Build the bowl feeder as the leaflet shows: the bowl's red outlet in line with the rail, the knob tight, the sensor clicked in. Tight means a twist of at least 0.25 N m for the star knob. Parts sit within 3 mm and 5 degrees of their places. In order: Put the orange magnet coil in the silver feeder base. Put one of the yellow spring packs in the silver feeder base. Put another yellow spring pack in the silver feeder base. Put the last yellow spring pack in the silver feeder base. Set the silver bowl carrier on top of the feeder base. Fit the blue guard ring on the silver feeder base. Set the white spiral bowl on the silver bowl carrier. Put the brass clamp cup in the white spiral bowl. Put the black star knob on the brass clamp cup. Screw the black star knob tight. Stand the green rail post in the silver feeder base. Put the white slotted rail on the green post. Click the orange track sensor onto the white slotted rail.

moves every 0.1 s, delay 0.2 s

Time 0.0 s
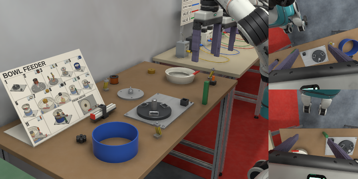C524 R610599594500600500432500427128e666555639 L570583523500600500432500427128e587540454

hold
R500497500 L500497500
R500490500e500491500 L500490500e500491500
R500482500e500482500 L500482500e500482500
R500478500e500478500 L500478500e500478500
R500479500e500479500 L500479500e500479500
R500483500e500481501 L500484500e499481499
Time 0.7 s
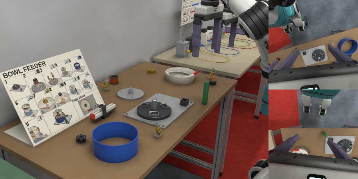C524 R610594594500600500432500427128e666551639 L570577523500600500432500427128e587536454

R500491500 L500491500
hold
L500500500
hold
hold
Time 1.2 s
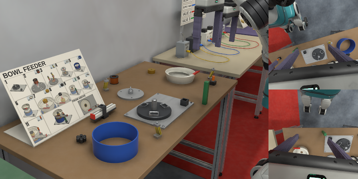C524 R610588595500600500432500427128e666544639 L570572523500600500432500427128e587529454

hold
B500500504
B500500512
R500500499 B500500524
L500500499 B500500535
B500500545
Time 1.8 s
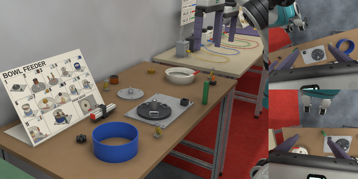C524 R608588593500600500434500425128e664544639 L570571520500600500434500425128e588529453

L500500499 B500500554
R499500499 L500500499 B500500562
B500500568
B500500573
B500500576
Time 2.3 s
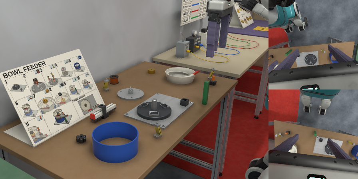C524 R597588577500600500450500413128e645544634 L575571499500600500450500413128e604529437

B500500577
B500500577
B500500575
B500500570
B500500564
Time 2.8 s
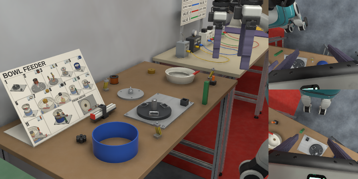C524 R588588551500600500477500403128e618544619 L589571470500600500477500403128e635529419

L500500500 B500500558
B500500550
B500500540
R500500501 B500500529
L499500501 B500500518
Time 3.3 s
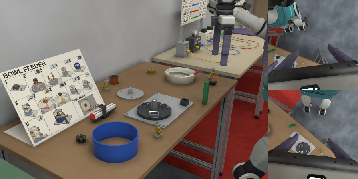C524 R586588530500600500499500400128e599544602 L606571451500600500499500400128e663529412

R500500501
R500500501 L499500501 B507500493
B518500478
R497501501 B530499463
L496501501 B541498450
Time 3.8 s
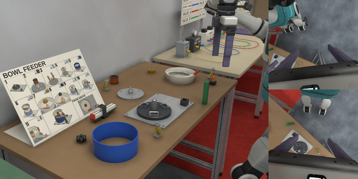C524 R585588528500600500502500400128e594544598 L607571449499600500502500400128e668529412

R499501502 B549497440
B554497433
B556497430
B555496431
B552496436
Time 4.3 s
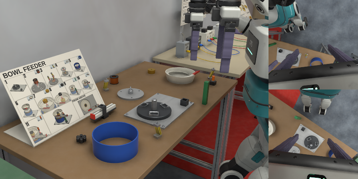C524 R561588551500600500481500402128e586544615 L564571469500600500481500402128e622528418

B546497444
B537499454
B525499467
R501499498 B513500483
L503499499
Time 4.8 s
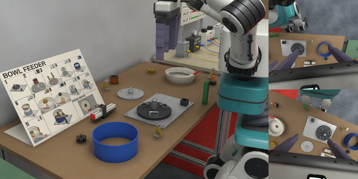C524 R542588578500600500460500408128e581544637 L528572497500600500460500408128e570528436

R501499498 L502499498
L501500498
hold
hold
hold
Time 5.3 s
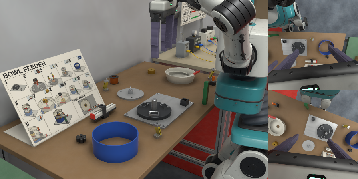C524 R541588579500600500459500409128e580544639 L526571499500600500459500409128e564529439

hold
R496504505500506499460e503497502
R490509511499513498460e506494504
R484514517498521497460e505500507
R479519522497528497500
R476522524497532497461
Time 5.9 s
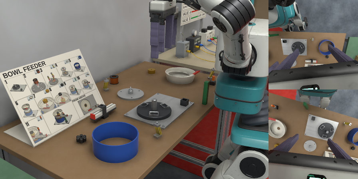C524 R539590582502600499450500413128e582542640 L526571499500600500459500409128e564529439

R475522525497533497500
R474521525496532498500
R474522525496532499500
R474522525496533499500
R474522525495533500500
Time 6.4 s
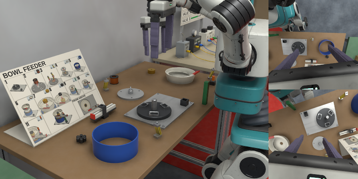C524 R526601594505599491411501455085e582549645 L526571499500600500459500409128e564529439

R473521525495532501500
R472521526496532501500
R472521525496532501500
R472522525496533502500
R472522526496533503500
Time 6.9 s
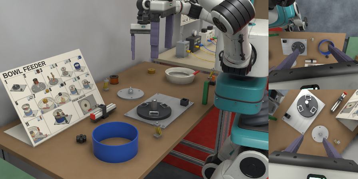C524 R511613608497598481401500517085e582557650 L526571499500600500459500409128e564529439

R472521527496532504500
R472521528496532504500
R472521528497533504500
R471522528498533505500
R471521528498532505500
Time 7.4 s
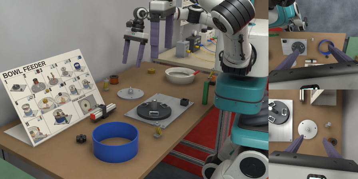C524 R496625623480596480430501571085e583564653 L526571499500600500459500409128e564529439

R472521528498532505500
R472521529499533505500
R473521528500532505500
R475519526501529505500
R481514521502523504500
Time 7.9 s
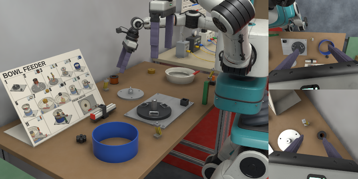C524 R481637639464593494485501599085e579570651 L526571499500600500459500409128e564529439

R487509514501515503500
R494504506501507502500
R498501501501502501500
hold
hold
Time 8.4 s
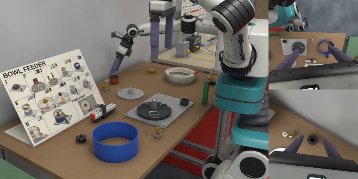C524 R472644649459591509522500598085e574574643 L526571499500600500459500409128e564529439

R500500500
hold
R500504500
R500510500
R500516500
R500520500
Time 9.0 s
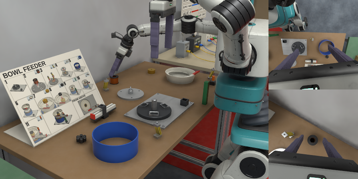C524 R472645649459591509522500598085e574574643 L526571499500600500459500409128e564529439

R501520499
R500517499
R500511500
hold
hold
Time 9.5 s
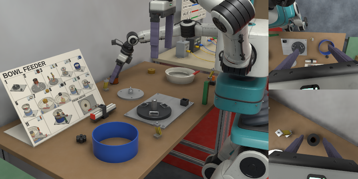C524 R472655648459591509522500598085e574580642 L526571499500600500459500409128e564529439

R500500500500500500460
R500500500500501500460
R500500500500500500460
hold
R500500500500500500460
R500500500500501500460
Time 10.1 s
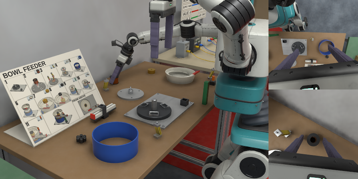C524 R472655648459591509522500598076e573580642 L526571499500600500459500409128e564529439

R500499500500500500490
R500490500500500500490
R500480500500500500490
R499474500
R500477500
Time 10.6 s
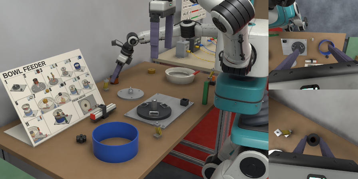C524 R472654648459591509522500597051e574580643 L526572499500600500459500409128e564529439

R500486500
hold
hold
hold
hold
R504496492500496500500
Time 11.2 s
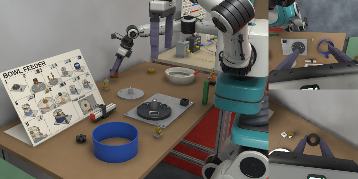C524 R472645648459591509522500597051e574575643 L526571499500600500459500409128e564529439

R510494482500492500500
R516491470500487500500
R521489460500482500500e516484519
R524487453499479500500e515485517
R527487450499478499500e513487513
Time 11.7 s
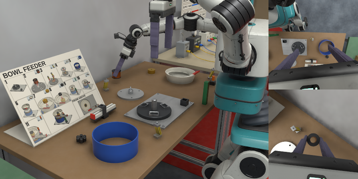C524 R477643639458591504507499600051e578572649 L526571499500600500459500409128e564529439

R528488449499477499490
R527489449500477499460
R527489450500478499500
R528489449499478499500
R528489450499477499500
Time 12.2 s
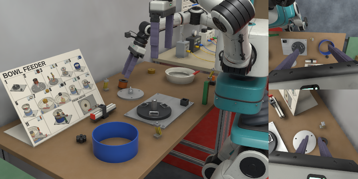C524 R491636612459590486466499594041e584565655 L526571499500600500459500409128e564529439

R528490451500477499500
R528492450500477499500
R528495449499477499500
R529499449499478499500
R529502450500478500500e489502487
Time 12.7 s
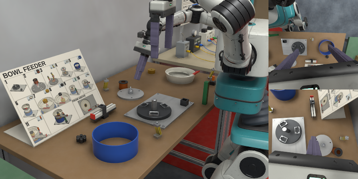C524 R507630584470591471430499571000e584563654 L526571499500600500459500409128e564529439

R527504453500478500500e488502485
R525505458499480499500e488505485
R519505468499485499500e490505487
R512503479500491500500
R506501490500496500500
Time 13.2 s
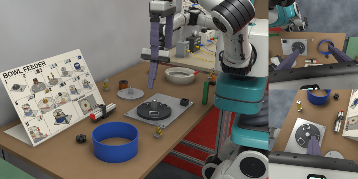C524 R521632559484591461408500539000e577564646 L526571499500600500459500409128e564529439

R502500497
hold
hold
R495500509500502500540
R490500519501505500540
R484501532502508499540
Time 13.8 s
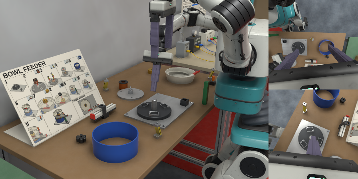C524 R524632555486591461406500534000e575565644 L526571499500600500459500409128e564529439

R478501542503511498540
R475502548503513498540
R474503550503513499537
R474505551503514499500
R474508551503514498500
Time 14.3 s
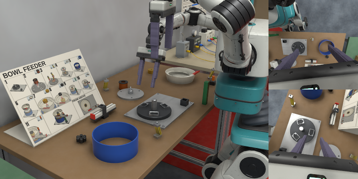C524 R514633573482592466413500549069e579565649 L526571499500600500459500409128e564529439

R474510550503513498500
R474512549503513498500
R475513549503513498500
R475514548503513498500
R476513546503513498500
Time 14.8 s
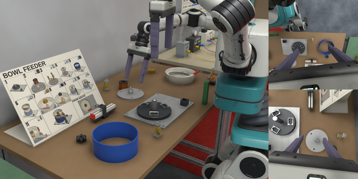C524 R499637601478595476428501569085e581568652 L526571499500600500459500409128e564529439

R478511542503512498500
R484509532502509499500
R489506521502506499500
R494502510
hold
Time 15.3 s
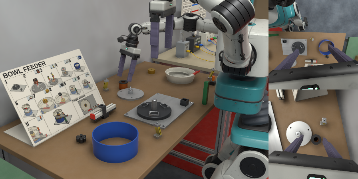C524 R488644625478596484445501583085e576573647 L526571499500600500459500409128e564529439

hold
hold
R500507500
R500514500
R500519500500500501500
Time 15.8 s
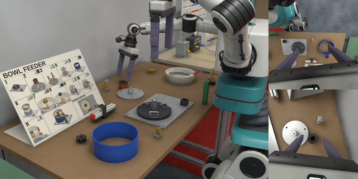C524 R486644627478597486447500585085e575573645 L526571499500600500459500409128e564529439

R500520499
R500518499
R499514500
R500508500
hold
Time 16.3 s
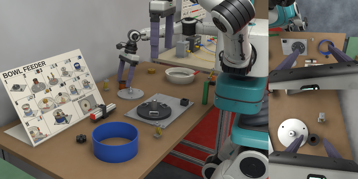C524 R486654627478597486447500585085e575578645 L526571499500600500459500409128e564529439

hold
R500499501500501500460
R500500500500501500460
R500500500500500500460
hold
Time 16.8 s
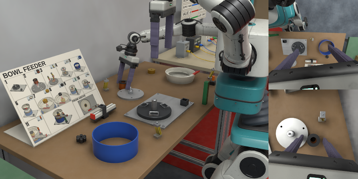C524 R486656627477596486447500585085e575579645 L526571499500600500459500409128e564529439

R500500500500500500460
R500500500500500500460
R500500500500500500490
R500500500500500500490
R500499500500500500490
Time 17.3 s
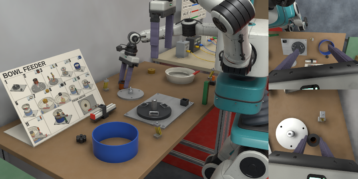C524 R486656627477596487447499585050e575579645 L526571499500600500459500409128e564529439

R500490500500500500490
R500480500500500500490
R499475499
R500477499
R500486500
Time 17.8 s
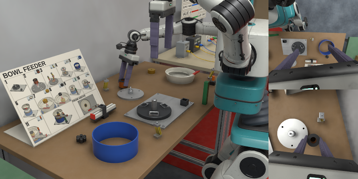C524 R486652627477596487447499585048e576577646 L526571499500600500459500409128e564529439

R500495500
R500499500
hold
R501498499
R503495494500498500500e501494501
R507491487500496500500e502490503
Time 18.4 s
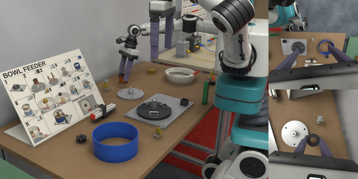C524 R486646627477596487447499585048e576574646 L526571499500600500459500409128e564529439

R513485476500493500500
R517480468500491500500
R519477463499490500500
R520476460499490499500
R522477459500489499500
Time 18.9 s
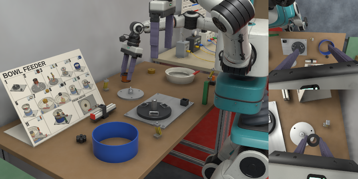C524 R491640617478596485439499579048e578569648 L526571499500600500459500409128e564529439

R522480457500488500500
R523486456499488500500
R524494455499488499500
R524499455500487499500
R524502454500487500500e493495488
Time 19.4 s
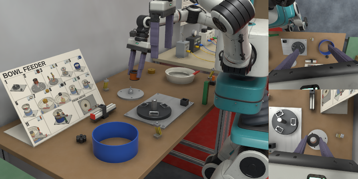C524 R503629594482596480424499565048e579562648 L526571499500600500459500409128e564529439

R524503454499488500500e493495487
R524505455499488500500
R522505458499488500500
R520504463499490500500
R515502472500493500500
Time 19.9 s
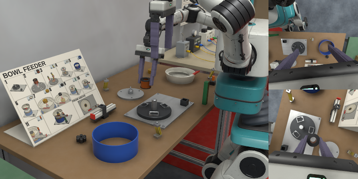C524 R517631569488596477411500545048e575560641 L526572499500600500459500409128e564529439

R510501482500495500500
R504500492
R501500498
hold
hold
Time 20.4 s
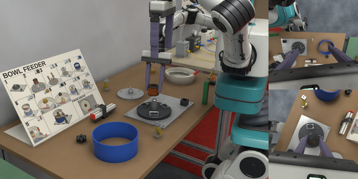C524 R524633556491596475406500533048e572560635 L526571499500600500459500409128e564529439

R502503494
R503507489
R503509490
R502508495
R501508499
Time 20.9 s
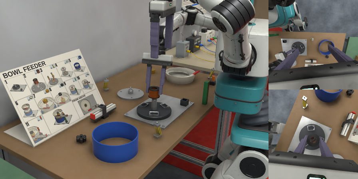C524 R524635553491596475406500534048e571561633 L526571499500600500459500409128e564529439

R500510500
R500515500
R500519500
R500520500
R500518500
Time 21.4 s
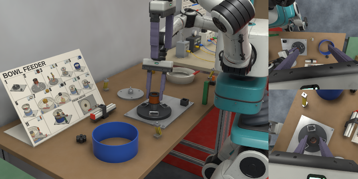C524 R525642552491596475406500534048e570564632 L526571499500600500459500409128e564529439

R500514500
R500509500
hold
hold
R501502500500499499518
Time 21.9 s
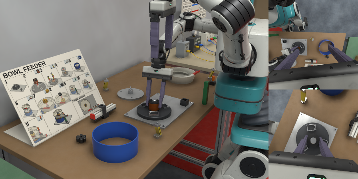C524 R525650552490596475406499534048e569569632 L526571499500600500459500409128e564529439

hold
R501502500500500500500
hold
hold
hold
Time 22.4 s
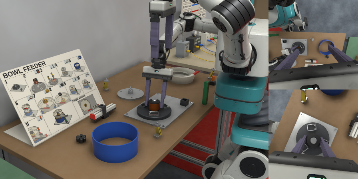C524 R525650552491596475406500533066e569569632 L526572499500600500459500409128e564529439

R500498500
R500491500
R500482502500500500486
R503474507500501500500
R507471514501503499500
R514480529501506499500
